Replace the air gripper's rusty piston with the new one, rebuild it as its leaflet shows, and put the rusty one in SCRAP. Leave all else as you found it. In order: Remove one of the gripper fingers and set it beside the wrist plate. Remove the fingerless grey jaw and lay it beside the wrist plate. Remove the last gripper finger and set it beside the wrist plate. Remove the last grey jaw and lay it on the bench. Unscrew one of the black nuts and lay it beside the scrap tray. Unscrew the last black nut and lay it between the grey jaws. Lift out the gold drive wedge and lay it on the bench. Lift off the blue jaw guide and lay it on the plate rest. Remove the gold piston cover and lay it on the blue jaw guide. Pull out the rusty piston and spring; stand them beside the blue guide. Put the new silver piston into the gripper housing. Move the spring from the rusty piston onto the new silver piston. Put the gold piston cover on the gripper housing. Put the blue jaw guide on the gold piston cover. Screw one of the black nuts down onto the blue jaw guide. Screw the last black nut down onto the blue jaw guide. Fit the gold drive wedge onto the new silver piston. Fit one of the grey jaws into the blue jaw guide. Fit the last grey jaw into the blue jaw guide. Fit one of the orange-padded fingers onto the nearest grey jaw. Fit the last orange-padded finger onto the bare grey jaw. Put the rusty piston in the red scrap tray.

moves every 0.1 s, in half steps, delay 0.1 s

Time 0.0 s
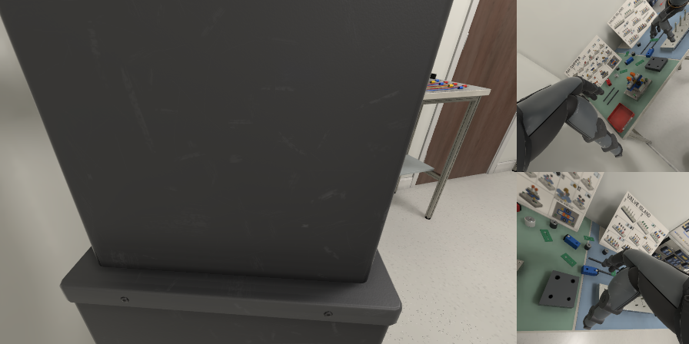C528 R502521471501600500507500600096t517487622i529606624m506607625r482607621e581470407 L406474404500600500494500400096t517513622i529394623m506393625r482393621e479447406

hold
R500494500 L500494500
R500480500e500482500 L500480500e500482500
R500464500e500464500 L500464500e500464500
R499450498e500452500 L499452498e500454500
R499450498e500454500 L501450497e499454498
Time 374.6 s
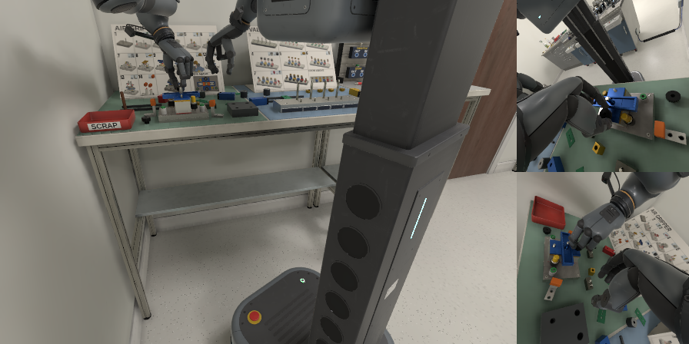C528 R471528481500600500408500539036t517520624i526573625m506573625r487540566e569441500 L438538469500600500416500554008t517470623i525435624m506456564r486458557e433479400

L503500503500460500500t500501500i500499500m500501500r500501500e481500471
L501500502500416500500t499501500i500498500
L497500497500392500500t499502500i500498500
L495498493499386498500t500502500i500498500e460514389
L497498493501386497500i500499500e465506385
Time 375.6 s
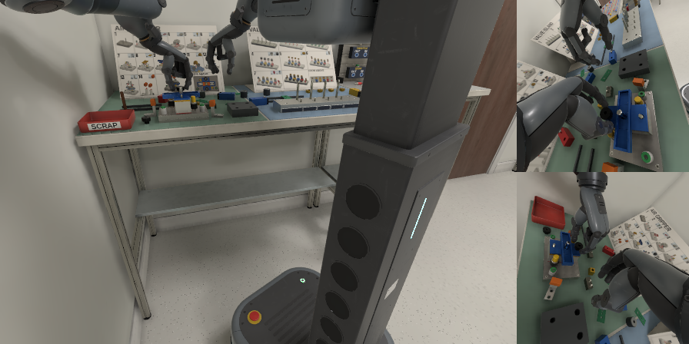C528 R472528481500600500408500539036t517520624i526573625m506573625r487540566e569441500 L438538468500600499449499414014t517475624i525431625m506457571r487460563e421482359

L502500499503416501500t500496500i500499500
L502498499503452501500t500500499i500502500
L500500500503494501500t500496499i499507499m500500499r500500499
L498502501500542500500t501490497i499513497m500500497r500500497
L498502501498576501500t501488497i499513496
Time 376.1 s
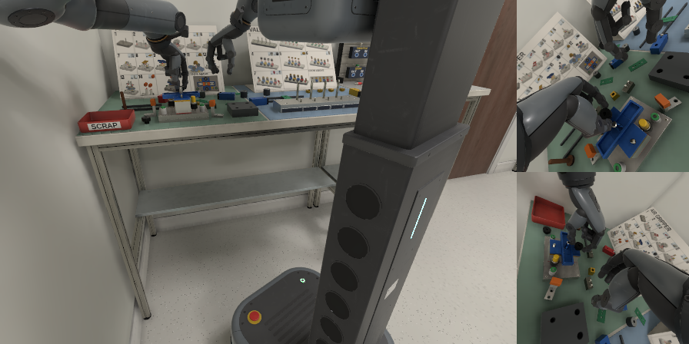C528 R472528481500600500408500539036t517520624i526573625m506573625r487540566e569441500 L438538468500600500488500401009t517470623i525434625m506457574r487459566e422484355

L496502502500592500500t501488497i499513496m500500497r500500497
L497500503500598500500i499514496m500500497r500500497
L497500503502602499500i499513496m500500497r500500497
L500500504501608497500m500500497r500500497
L502500504501614497500t501488496m500500497r500500497
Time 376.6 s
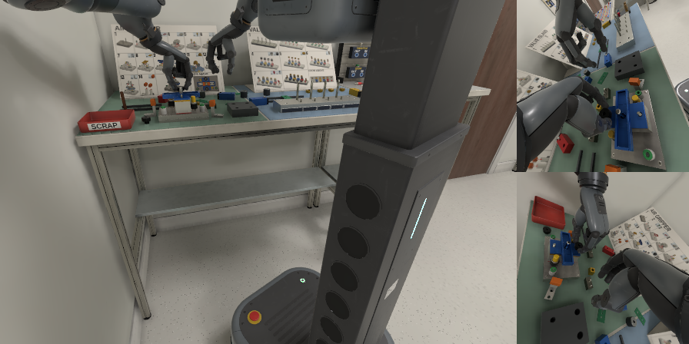C528 R472528481500600500408500539036t517520624i526573625m506573625r487540566e569441500 L438538468499600500417500445007t517469623i525435625m506456569r487459561e422481372

L502500506500616500500
L504498505500616500500m500500497r500499498
L506498504500614500500
L508498503500594500500t501493498i500507498m500500499
L508498503498552501500t500499500i500501500m500500501r500501501
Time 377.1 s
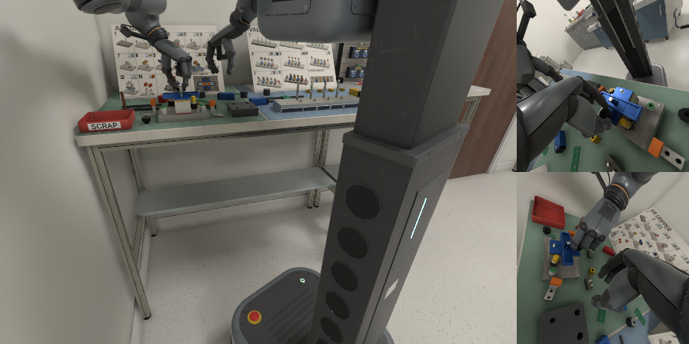C528 R471528481500600500408500539036t517520624i526573625m506573625r487540566e569441500 L438538469500600501410500543007t517469623i525435624m506456565r487459558e432479398

L505498502498496501500t499500500i500499500m500500502
L503500501500438500500t499500500i500498500e473504455
L500500500500400500500t499501500i500498500
L497500497498388501500i500498500
L496500495500386500500
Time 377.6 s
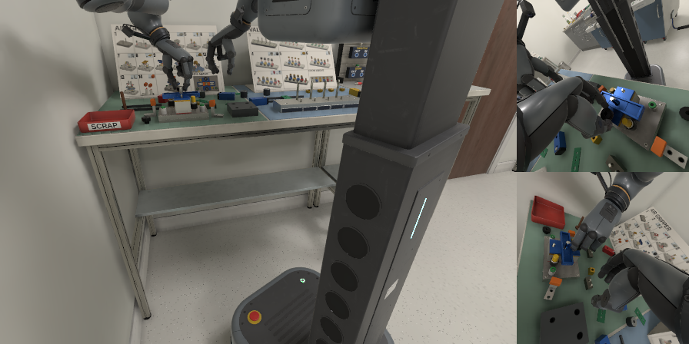C528 R472528481500600500408500539036t517520624i526573625m506573625r487540566e569441500 L438538469499600500400499506011t516472623i525433625m506456567r487460559e426481385

L498500494502386499500t501500499e470502385
L500500496502388499500t501502500m500500502r500500502
L500500496500396500500t500503500m500500504r500500504
L501500497500402500500t500500501i500499500m500500507r500500507
L504500498502404499500t500497501r500500506e512536439
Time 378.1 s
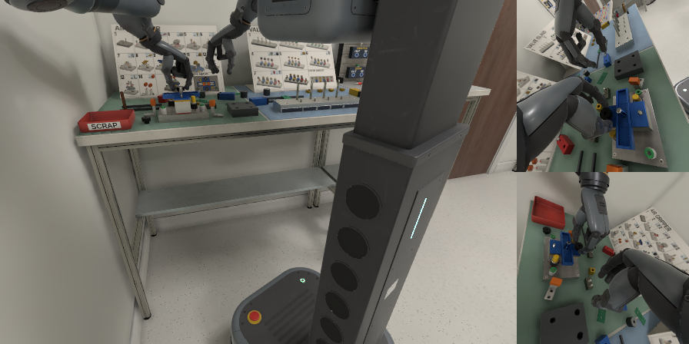C528 R472528481500600500408500539036t517520624i526573625m506573625r487540566e569441500 L437538468499600499441499419014t517474623i526431625m506457570r487460562e420480360

L503500497502406499500e528572452
L501500497502430499500t500495500
L502500499503468501500t501497499i500504499
L501502502501520502500t501492498i499510498m500500498r500500498
L499502503501568502500t501487496i499514497m500500497r500500497
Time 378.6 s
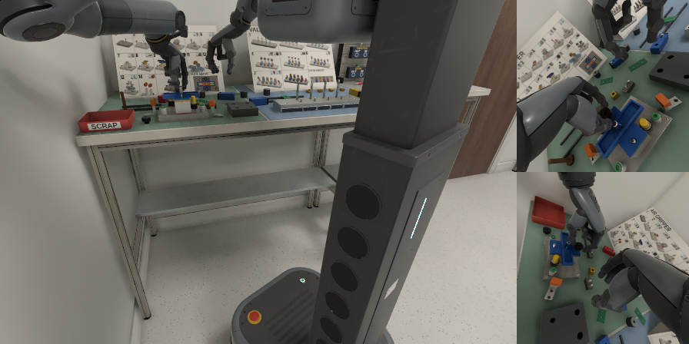C528 R472528481500600500408500539036t517520624i526573625m506573625r487540566e569441500 L438538468500600500493500400009t517470624i525432624m506456574r487460567e424489354

L497500503500594500500m500500497
L497500503500602500500t501486495i499512496m500500497r500500497
L498498505502606499500t501487496m500500497r500500497
L500498504501610497500i499512496m500500497
L502498506501612497500t502487496m500500497r500500497
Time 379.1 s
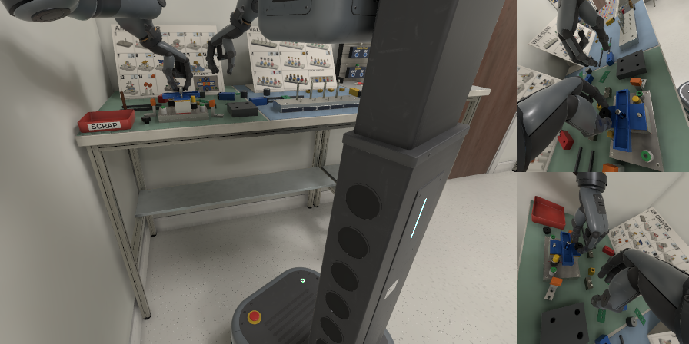C528 R472528481500600500408500539036t517520624i526573625m506573625r487540566e569441500 L438538468499600500419500442006t516468623i525435624m506456570r487460562e423484371

L502498506500614500500
L505498507500616500500m500500497r500499497e535476615
L507498506500616500500e541472611
L508498503500602500500e540478587
L508496503500560500500m500499498r500499498
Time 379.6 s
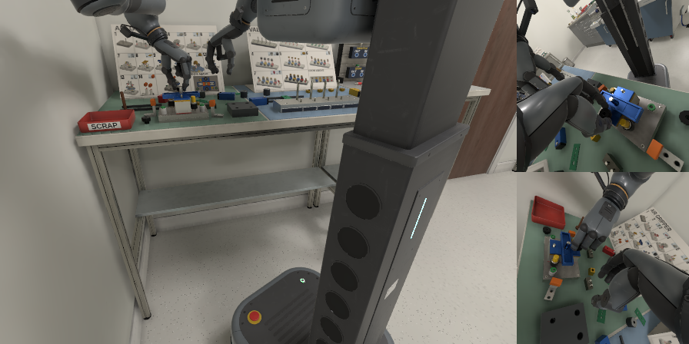C528 R471528481500600500408500539036t517520624i526573625m506573625r487540566e569441500 L438538469500600501408500540007t517469623i525435624m506456566r487459558e432479397

hold
hold
hold
L505498502500502500500t500491498i499507498
L505498502500496500500t500498500i500502500
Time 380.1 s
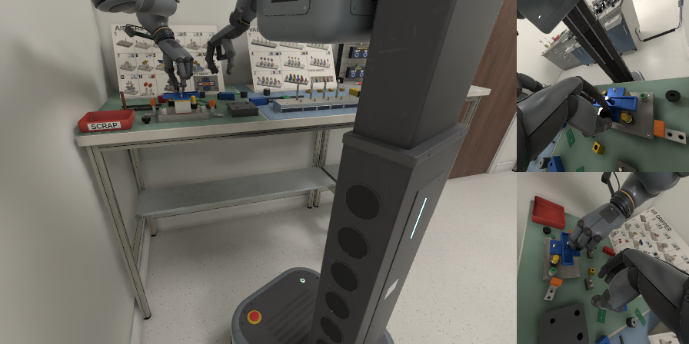C528 R471528481500600500408500539036t517520624i526573625m506573625r487540566e569441500 L438538469500600501416500554007t517469623i525435624m506455564r487458556e433479400

L505498502500456500500t500501500i500499500
L503498501500412500500t500501500i500499500e464512428
L499500498499390498500t500501500i500498500
L496500495499386498500
L498500494500386500500
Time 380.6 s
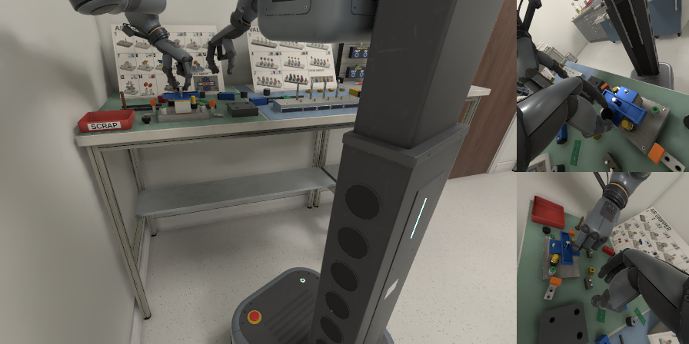C528 R472528481500600500408500539036t517520624i526573625m506573625r487540566e569441500 L438538469499600500400499494012t517473624i525433624m506455564r487458556e425482382

L498498494500388500500i500500499e475498387
L500500496502392499500t500502500i500501500m500500502r500501502
L500502496502398499500t500499500i500498501m500501508r500502507
L501502497500402500500i500498501m500501511r500502510e502510432
L501500497500406500500t500493498i500503499m500500507r500501507
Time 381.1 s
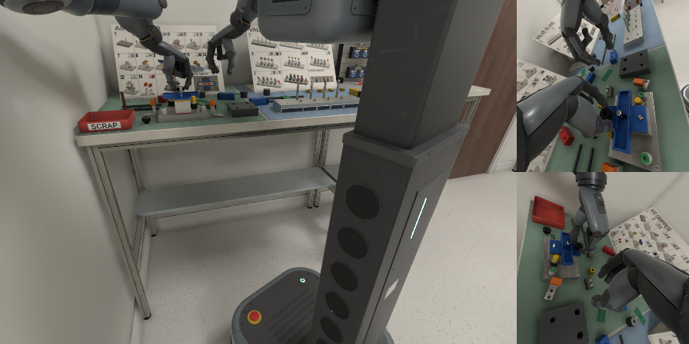C528 R472528481500600500408500539036t517520624i526573625m506573625r487540566e569441500 L438538468500600499451499413012t517473624i526431625m506456569r487460561e421482358

L504498498503420501500t501487497i499510497m500499500r500499500
L502500499503456501500t501484496i499514496m500500497r500500497
L501500502503500501500m500500497r500500497
L499500503501548502500t503488497i499511498m500500497r500500497
L497500503500582500500t503487496i499511497m500500497r500500497e488470529
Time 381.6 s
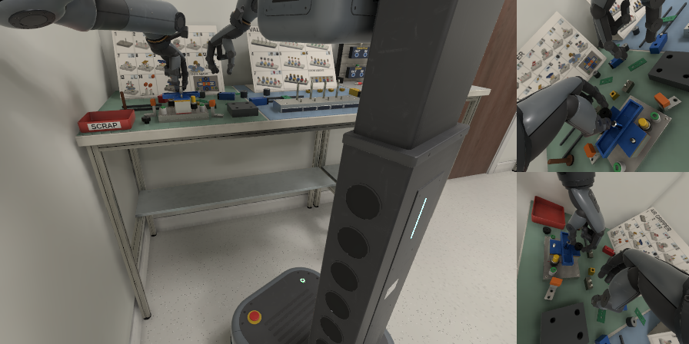C528 R472528481500600500408500539036t517520624i526573625m506573625r487540566e569441500 L438538468500600500487500401007t515468623i525434624m506456570r487460562e422484355

L497500503500596500500i499512497m500500497
L500500504500598500500t503487496m500500497r500499497
L502500506500604500500m500500497
L503500503501610497500
L505500502499612498500i499512496m500500497r500499498
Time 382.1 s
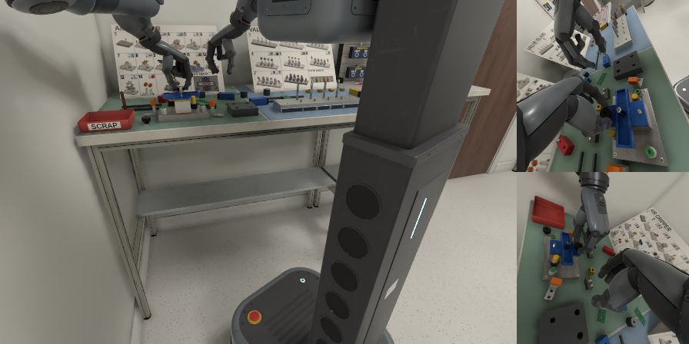C528 R471528481500600500408500539036t517520624i526573625m506573625r487540566e569441500 L437538468499600501414499448007t517468623i525433624m506456566r487459558e422482373

L506500504500616500500
L507498501500616500500
L507498501498614501500t502487496i499511497m500499500r500499500
L506498500498586501500t501493498i500505499e535480574
L506498500498542501500t500499500i500499500m500500501r500500501
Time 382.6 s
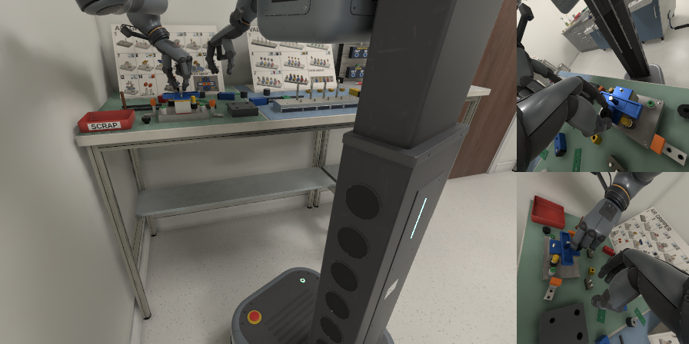C528 R471528481500600500408500539036t517520624i526573625m506573625r487540566e569441500 L438538469500600501411500546008t517469623i525434624m506455563r486457556e432479399

L504500498498484501500t499501500i500499500m500501500r500501500
L501500497498428501500t499501500i500498500
L498500496498396501500i500498500
L496500495498386501500t501500500e457514392
L495500493500384500500i500501500
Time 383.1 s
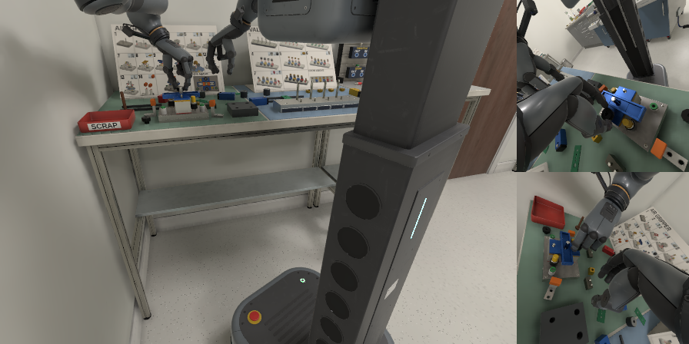C528 R472528481500600500408500539036t517520624i526573625m506573625r487540566e569441500 L438538469499600500400499503012t516472624i526431624m506456564r487458557e425481384

L498500494500386500500t501499499i500502500
L500500496500390500500t500501500m500500501r500500501
L500502496502396499500t500502500m500500502r500500502e487488412
L500502496502400499500t500497501i500498501m500500511r500502510e498502423
L503502497500402500500t500496499i500503499e519548440
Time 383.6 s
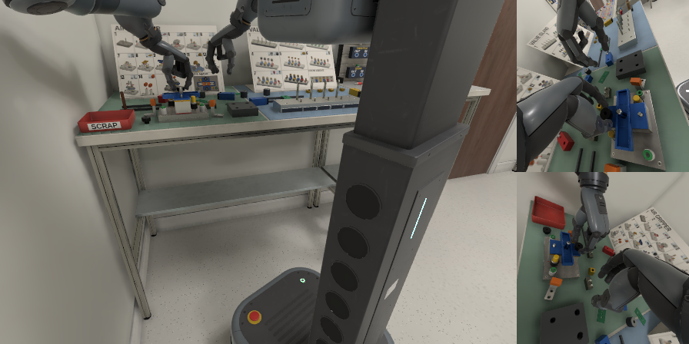C528 R472528481500600500408500539036t517520624i526573625m506573625r487540566e569441500 L438538468499600499445499417012t517473623i525432624m506456565r487458558e421481359

L504500498502408499500t501490498i499509498m500500505r500500504e529570460
L502498499503440501500t502485495i499517495m500500497r500500497
L500498500503484501500t502486496i499515496m500500497r500500497
L498500501501536502500m500500497r500500497
L496500502501576502500m500500497r500500497
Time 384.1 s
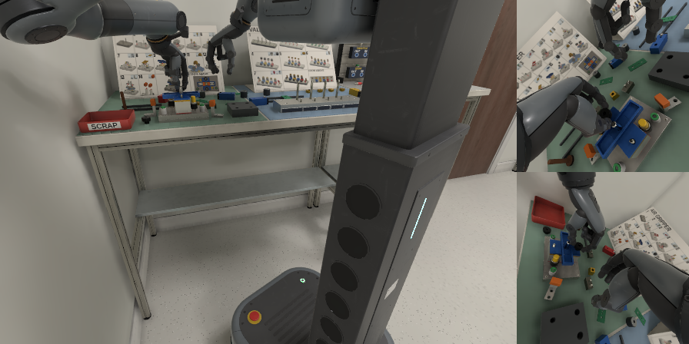C528 R472528481500600500408500539036t517520624i526573625m506573625r487540566e569441500 L438538468501600500489500401007t516469623i525435624m506456570r487460562e424489354

L497500503500596500500i499513496
L497500503500602500500m500500497r500500497
L500498504502608499500
L500498504501610497500m500500497r500499498
L502498506499614498500
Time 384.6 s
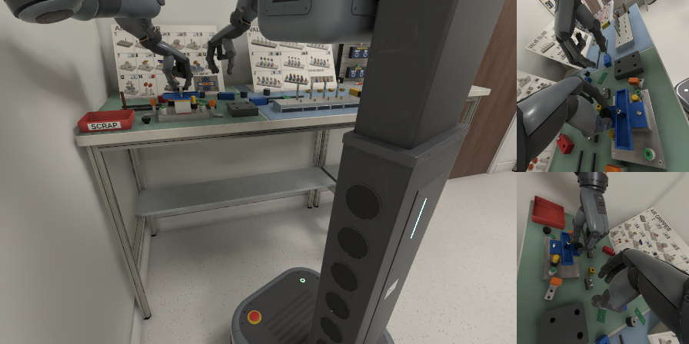C528 R472528481500600500408500539036t517520624i526573625m506573625r487540566e569441500 L438538468499600501416500446007t517469623i525435624m506456566r487460558e423484372

L504498505500616500500e527480619
L506498504500616500500m500499499r500499499
L508498503500616500500
L508498503500590500500
L507498501498546501500
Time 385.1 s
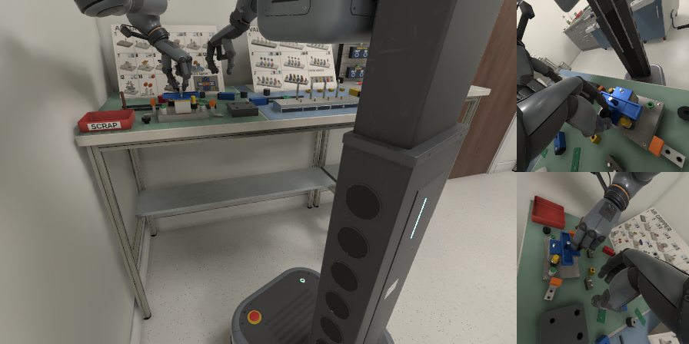C528 R471528481500600500408500539036t517520624i526573625m506573625r487540566e569441500 L438538469500600501411500545007t517469623i525435624m506455564r487458557e432480398

L505498502
hold
hold
Lt500493498i499506498
L505498502500494500500t501500500i500500501e496494500
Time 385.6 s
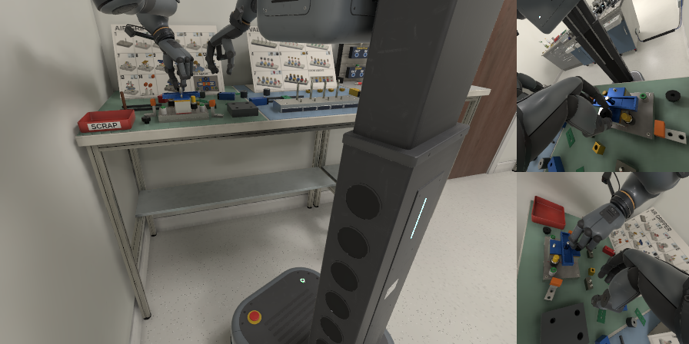C528 R471528481500600500408500539036t517520624i526573625m506573625r487540566e569441500 L438538469500600500416500554008t517469623i525435624m506455564r487458557e433480400

L504498500500456500500t500501500i500499500e480502467
L502500499500412500500t500501500i500499500
L498500496500392500500t499501499i500498499
L496500495499386498500t500501500e460514389
L498500494499386498500
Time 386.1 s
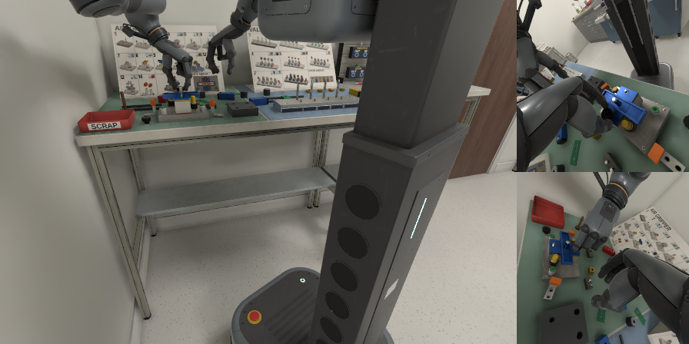C528 R472528481500600500408500539036t517520624i526573625m506573625r487540566e569441500 L438538469499600500400499494012t517473623i525432624m506455564r487458557e425482381

L500500494500388500500t501502500i500501500m500500501r500500501
L500500496500392500500t500503500i500501500m500501505r500501505
L501502497500398500500t499499500i500498501m500501511r500502510
L503504497500400500500t499496500e508526432
L503502497503400501500e527566445
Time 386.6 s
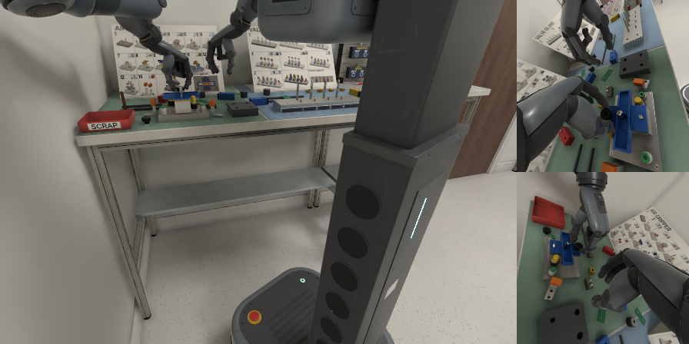C528 R472528481500600500408500539036t517520624i526573625m506573625r487540566e569441500 L438538468500600499451499413014t517474623i526431625m506457572r487460564e422484358

L502498499503420501500t500496500
L502498499503460501500t501499500i500504500
L500500500501510502500t501494498i499509498m500500498r500500498
L501504502500560500500t501489497i499514497m500500497r500500497
L497502503500588500500t501486496i499515495e485470537
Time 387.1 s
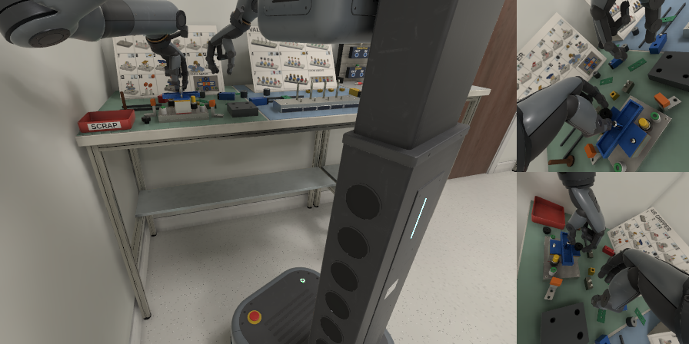C528 R472528481500600500408500539036t517520624i526573625m506573625r487540566e569441500 L438538468500600500483500401008t517470623i525433625m506456574r487460566e424489355

L497500503500600500500t501486496m500500497r500500497
L499500503502604499500m500500497r500500497
L500500504502610499500i499513496m500500497r500500497
L500498504499614498500m500500497r500500497
L502498506499616498500
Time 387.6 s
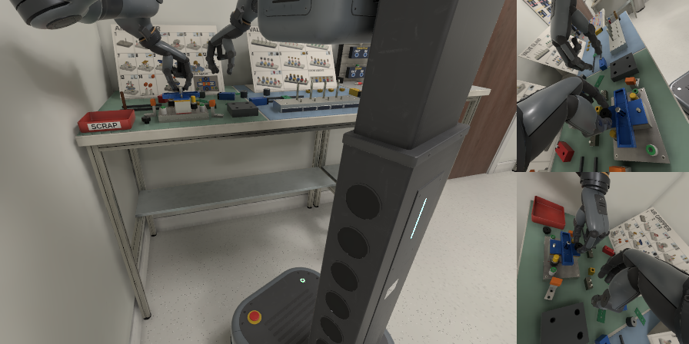C528 R471528481500600500408500539036t517520624i526573625m506573625r487540566e569441500 L438538468499600501410500455007t517469623i525435624m506456569r487460561e424486375

L504500505500614500500m500500497r500499497e529470611
L506498504500616500500
L508498503500608500500t499490497i499510497e540466596
L508498503500570500500t499496499i500503499m500500501r500501501
L506498504498528501500t498500500i500499500
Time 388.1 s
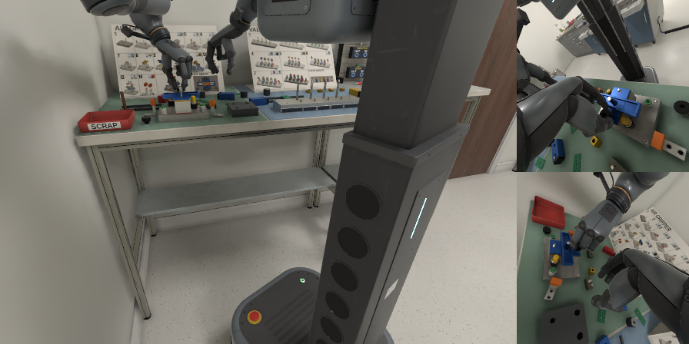C528 R471528481500600500408500539036t517520624i526573625m506573625r487540566e569441500 L438538469500600501413500550007t520469623i525435624m506456566r487459558e432479399

Lt498501500i500498500
Lt498502500i500498500m500500501r500500501
L504500500500502500500i500498500
hold
L501500497500492500500i500501500
